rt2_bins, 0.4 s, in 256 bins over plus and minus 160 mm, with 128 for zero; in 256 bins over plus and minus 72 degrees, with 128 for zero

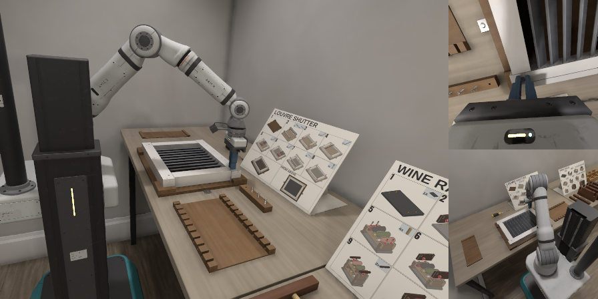R -178 -537 67, 2 0 -100, 99 -15 2, 8. Base. Camera -984 -59 445, 83 -45 -32, -45 -89 9

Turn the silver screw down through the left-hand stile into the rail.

0 128 128 129 128 128 130 221 128 128 128
